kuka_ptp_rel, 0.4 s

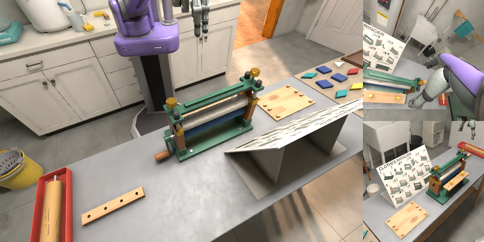R joints -33 120 61 -18 -87 26, 552 279 442, 0 0 -100, 100 5 0, 93, tips 15 -10 122, 24 103 119, 7 105 123, -8 31 78, -18 32 70. Torso joints 654. Base. Camera 991 240 586, -65 -4 -76, 2 100 -7

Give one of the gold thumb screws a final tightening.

END
